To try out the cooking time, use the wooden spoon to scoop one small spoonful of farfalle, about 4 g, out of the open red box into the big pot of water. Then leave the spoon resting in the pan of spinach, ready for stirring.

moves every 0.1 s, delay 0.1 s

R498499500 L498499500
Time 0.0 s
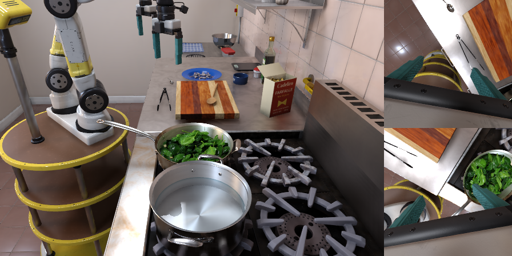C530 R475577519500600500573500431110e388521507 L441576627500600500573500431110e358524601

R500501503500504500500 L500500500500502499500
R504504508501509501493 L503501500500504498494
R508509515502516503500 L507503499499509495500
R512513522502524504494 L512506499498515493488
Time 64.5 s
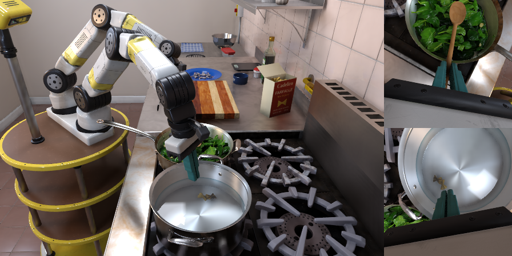C530 R500628403517599503440512421002e443552476 L487632507516588455406500467011e402546579

L499506500
L498504500
L498502500
hold
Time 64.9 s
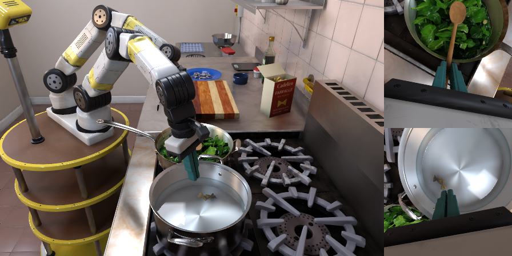C530 R500628403517599503440512421002e443552476 L487635507516588455406500467011e403547579

hold
hold
hold
hold
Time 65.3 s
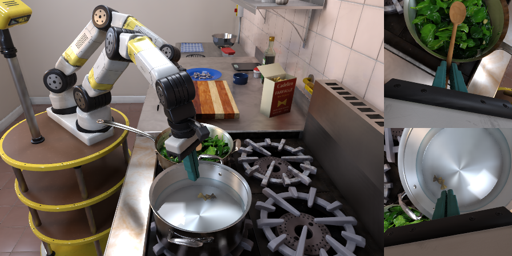C530 R500628403517599503440512421002e443552476 L487635507516588455406500467011e403547579

hold
hold
hold
hold
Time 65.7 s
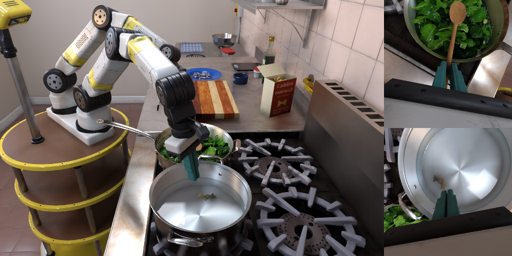C530 R500627403517599503440512421002e443552476 L487635507516588455406500467011e403547579

hold
hold
hold
hold
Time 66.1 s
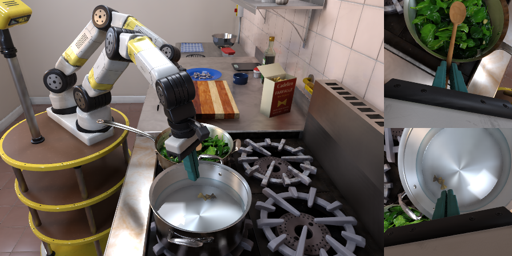C530 R500628403517599503440512421002e443552476 L487635507516588455406500467011e403547579

hold
hold
hold
hold
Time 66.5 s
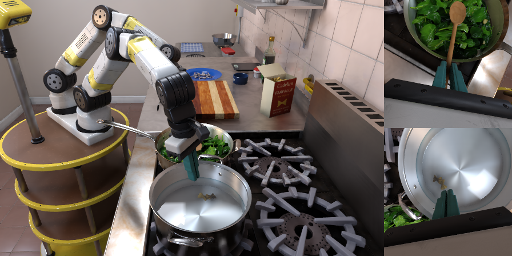C530 R500628403517599503440512421002e443552476 L487635507516588455406500467011e403547579

hold
hold
hold
hold
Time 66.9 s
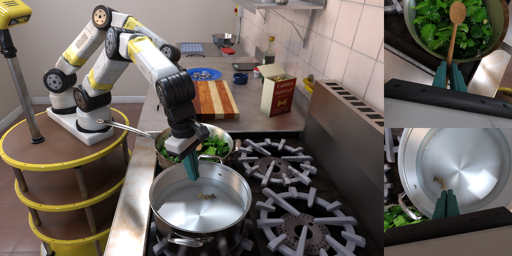C530 R500628403517599503440512421002e443552476 L487635507516588455406500467011e403547579

hold
hold
hold
hold
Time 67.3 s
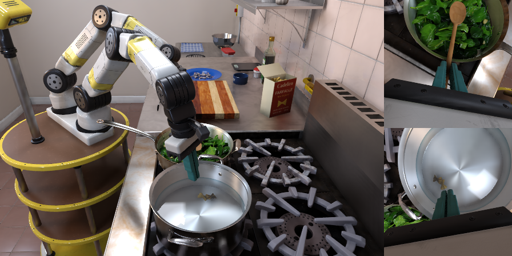C530 R500628403517599503440512421002e443552476 L487635507516588455406500467011e403547579

hold
hold
hold
hold
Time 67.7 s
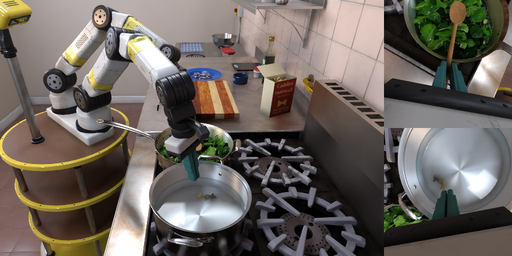C530 R500628403517599503440512421002e443552476 L487635507516588455406500467011e403547579

hold
hold
hold
hold
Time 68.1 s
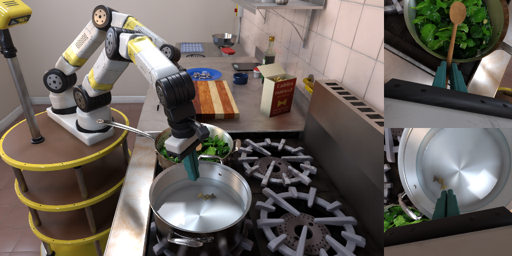C530 R500628403517599503440512421002e443552476 L487635507516588455406500467011e403547579

hold
hold
hold
hold
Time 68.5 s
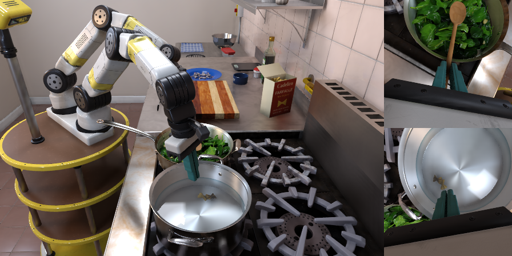C530 R500628403517599503440512421002e443552476 L487635507516588455406500467011e403547579

hold
hold
hold
hold
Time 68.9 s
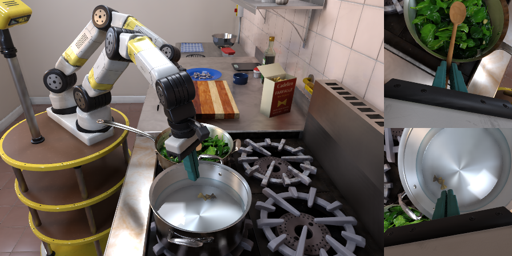C530 R500628403517599503440512421002e443552476 L487635507516588455406500467011e403547579

hold
hold
hold
hold
